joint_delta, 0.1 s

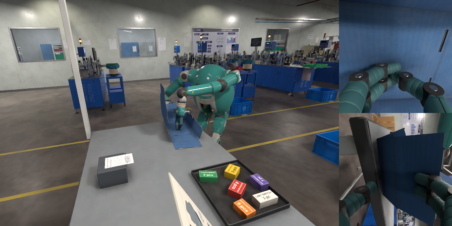R joints 29 52 -27 122 9 -5 35, 507 -96 845, 69 72 0, 0 0 100, 59, tips 0 -39 146, 12 38 146, -12 37 146. L joints 111 31 -76 42 84 -78 -98, 713 102 817, 18 -1 -98, 67 73 12, 0, tips 0 1 142, 12 0 143, -12 -1 145. Torso joints 381. Base. Camera 1604 712 1304, -75 -58 -33, -60 80 -3

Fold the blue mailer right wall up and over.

R529499493502509476506501t500500500i500501501m500501501 L491493499486500510490500t500481488i500513494m500516491 B500500500
